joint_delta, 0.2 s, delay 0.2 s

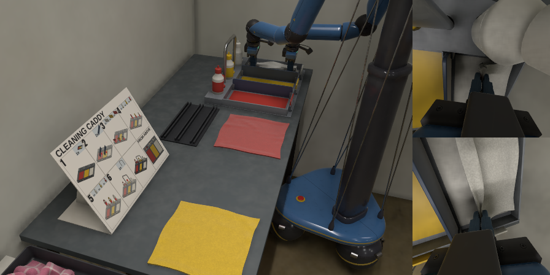R joints -44 9 77 -15 -88 4, 412 26 872, 17 -20 -97, 63 -73 26, 7. L joints -2 16 69 12 -75 41, 562 153 872, 16 -20 -97, 64 -73 26, 7. Torso joints 831. Base. Camera -983 1371 1708, 71 -43 -56, -51 -86 0

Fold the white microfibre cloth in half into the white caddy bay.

R477508457501529532498 L514490483503524478497 B500500500
